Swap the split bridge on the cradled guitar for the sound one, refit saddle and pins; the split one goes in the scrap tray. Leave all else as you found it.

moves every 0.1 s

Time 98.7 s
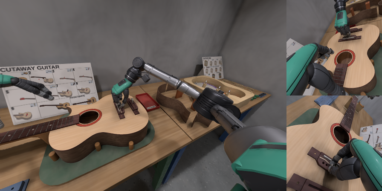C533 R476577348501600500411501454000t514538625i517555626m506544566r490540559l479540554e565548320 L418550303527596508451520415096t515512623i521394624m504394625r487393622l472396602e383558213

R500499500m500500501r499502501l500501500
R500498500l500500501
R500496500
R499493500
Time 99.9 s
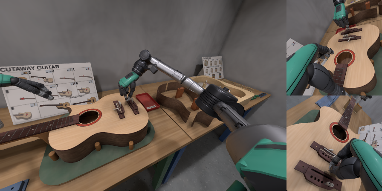C533 R485570354501600497412500453000t514541624i517551626m506544567r490542560l479541554e566545320 L418550303527596508451520415096t515512623i521394624m504394625r487393622l472396602e383558213

R519503514t502509497r500501498l500501498
R514505508t501505499i500497499m500501500r500500499l501500500
R508506504500500499500i500499499m500500503r500499503l501499502
R504504502t501505499m500499505r500498505l501498504
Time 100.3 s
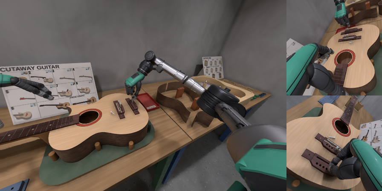C533 R491572359503600496412501453000t514539625i517550625m506544566r490542559l479540554e568545320 L418550303527596508451520415096t515512623i521394624m504394625r487393622l472396602e383558213

Rt501504499i500501500m500499506r500499505l500499504
Rr500499504l500500503
Rm500500503l500500502
Rm500500502r500500502l500500502
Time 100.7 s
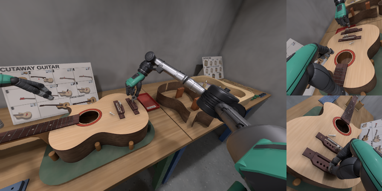C533 R491573359503600496412501453000t514539625i517550625m506543572r490540565l479539558e568545320 L418550303527596508451520415096t515512623i521394624m504394625r487393622l472396602e383558213

hold
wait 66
Ri500499500
Rt501505499
Rt501509498i500495499
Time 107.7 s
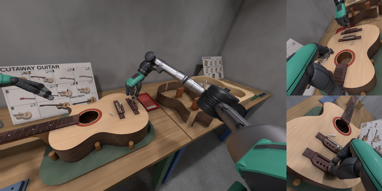C533 R491573359503600496412501453000t514540625i517551626m506543574r490540566l478539559e568545320 L418550303527596508451520415096t515512623i521394624m504394625r487393622l472396602e383558213

Rt501511497i501492497m500500497r500500497l501500498
Rt501509497
Rt501503499i500499500m500500497r500500497l500500497
Ri500501500m500501500r500501500l500500499
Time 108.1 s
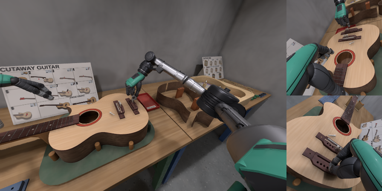C533 R491573359503600496412501453000t513539625i517550625m506543571r490540563l479539557e568545320 L418550303527596508451520415096t515512623i521394624m504394625r487393622l472396602e383558213

Rm500500502r500500502l500500501
Rt502507498i501496499r500500502
Rt501504499i499500500l500500502
Ri499500500m500500501r500500501
Rt502510497i501493498m500500499r500500499l501500500
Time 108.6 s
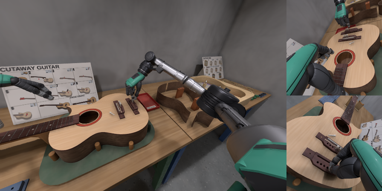C533 R491573359503600496412501453000t514540625i516552626m506543573r490540565l478539559e568545320 L418550303527596508451520415096t515512623i521394624m504394625r487393622l472396602e383558213

Rm500500497r500500497l500500498
hold
Rm500500497r500500497l500500498
Rm500500497r500501498l501501498
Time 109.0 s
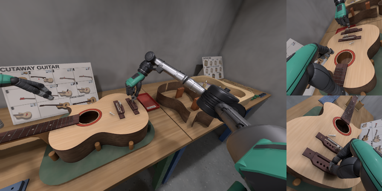C533 R491573359503600496412501453000t514541625i517552626m506543569r490541561l478539556e568545320 L418550303527596508451520415096t515512623i521394624m504394625r487393622l472396602e383558213

Rr500501498l501501498
Rm500501499
Rl500500499
hold
hold
Rm500500499
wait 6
R500493499501500501500
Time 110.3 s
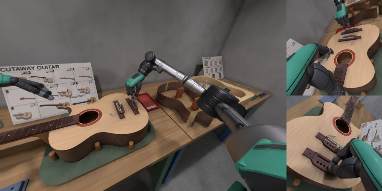C533 R491573359503600496412501453000t514541625i517552626m506544567r490541560l479540554e568545320 L418550303527596508451520415096t515512623i521394624m504394625r487393622l472396602e383558213

R500487499502500502500t502503499i501498499m500500502r500500501l500500501
R499486498503503502500t501492500i499509501m500499505r500499503l500500502
R498489497503508502500t501484500i498517500m500499507r500499505
R495494495502516501500t500484500i498516500r500499505l500500502e517497495
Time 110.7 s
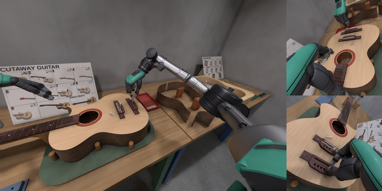C533 R491568358501600500409500457002t515535625i516559626m506543572r490540563l478540556e570544319 L418550303527596508451520415096t515512623i521394624m504394625r487393622l472396602e383558213

R492498493500524501500r500500502e521498493
R489500491500531500500t500495500r500500501l500500502e522498492
R487500491500534500500
R487500490500536501500
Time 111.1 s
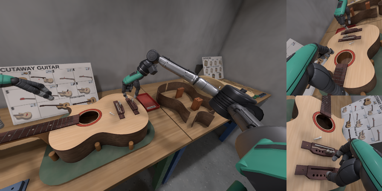C533 R487568355501600500400501497017t515524625i515569626m507543574r490540566l478540558e578543317 L418550303527596508451520415096t515512623i521394624m504394625r487393622l472396602e383558213

R487500490500536501500l500499501
R487500490500536501500l501499501
R487500490500536500500
R487500490500536500500
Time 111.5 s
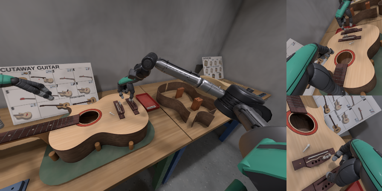C533 R481568351500600500412500547018t515523625i515569626m507543574r490540566l479539559e581542316 L418550303527596508451520415096t515512623i521394624m504394625r487393622l472396602e383558213

R487500490500536500500e484493507
R486501489500536500500e478493509
R486501490500536500500e471494510
R486500490500536500500e466495510
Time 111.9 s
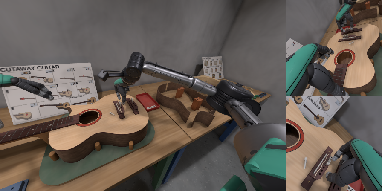C533 R476568347500600500447500585018t515523625i515569626m507543574r490540566l479539559e572540319 L418550303527596508451520415096t515512623i521394624m504394625r487393622l472396602e383558213

R487500490500537500500e460496510
R487501490499537500500e457496508
R486501490499536499500e454494506
R486500490499535499500e455484502
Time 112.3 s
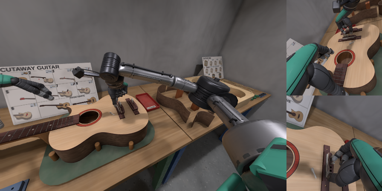C533 R470568343499600500497500600018t515523625i515569626m507543574r490540566l479539559e555537322 L418550303527596508451520415096t515512623i521394624m504394625r487393622l472396602e383558213

R488502490500534499500e458477499
R490499492500530499500e465473496
R492501493500525499500e471478495
R494499496500517500500e480483495
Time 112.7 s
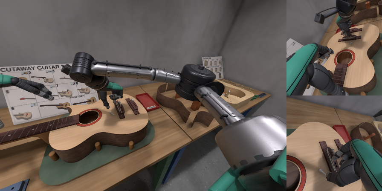C533 R466569339500600500539500592018t515523625i515569626m507543574r490540566l479539559e541528321 L418550303527596508451520415096t515512623i521394624m504394625r487393622l472396602e383558213

R497500498500510500500e489492497
R499499499
R500500499
hold
